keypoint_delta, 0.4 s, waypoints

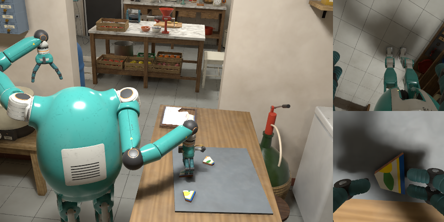R 139 954 1234, 0 100 0, 13 0 -99, 44, tips 0 -31 130, 12 30 131, -12 30 131. L -642 679 1655, 0 100 0, 95 0 32, 126, tips 0 75 145, 12 -74 147, -12 -74 147. Base. Camera 993, 2 46 89, 100 -4 0

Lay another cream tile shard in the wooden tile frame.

R502520498498500504501500495t500500500i500500500m500500500 L500500500
